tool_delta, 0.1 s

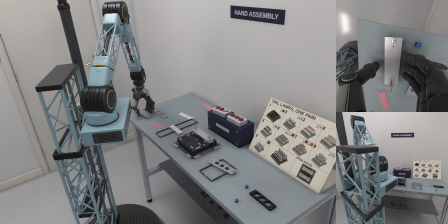R -265 902 1806, 0 100 1, 79 -1 61, 63, tips 0 -44 176, 30 42 178, 0 42 178, -30 42 178. Base. Camera 936, -5 46 89, 99 10 0

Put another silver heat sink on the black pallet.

R500500509500500500500t500500500i500500500m500500500r500500500 B500500500
